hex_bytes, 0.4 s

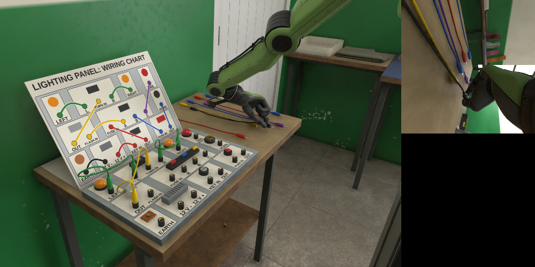R 231 479 985, 55 67 -50, 68 -2 73, 1, tips 15 35 124, 16 58 126, 6 44 67, -10 41 58. Camera 1332, 0 47 88, 100 -1 0

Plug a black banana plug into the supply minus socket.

7A88027938147D7846FFF80B80E7FF8008008008018097D88008087F3
